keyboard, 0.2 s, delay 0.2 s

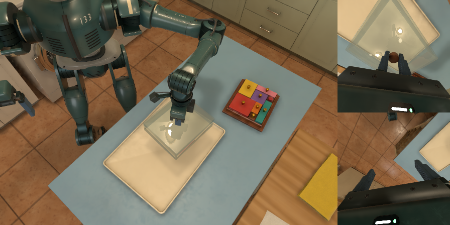R -444 608 355, 0 100 0, 97 0 25, 110. L 41 774 444, 0 100 0, 22 0 98, 25. Base. Camera 1737, 0 86 52, 100 -1 0

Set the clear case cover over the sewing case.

L> d40 w21 q2 x24
